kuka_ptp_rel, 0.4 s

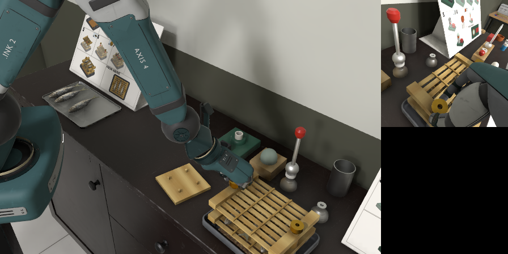R joints 5 27 131 -15 42, 546 -9 964, 16 39 -91, 78 -61 -13, 12, tips 15 27 124, 15 64 125, 7 45 63. Torso joints 708. Base. Camera 343 -625 1597, 12 79 -60, 99 -15 1

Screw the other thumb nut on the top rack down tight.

PTP_REL {A1 0.33, A2 3.76, A3 6.76, A4 -21.07, A5 18.74}
GRIP(0.0)
SET_thumb({thumb_x -0.2, thumb_y -0.8, thumb_z 0.0})
SET_index({index_x 0.0, index_y 0.3, index_z 0.0})
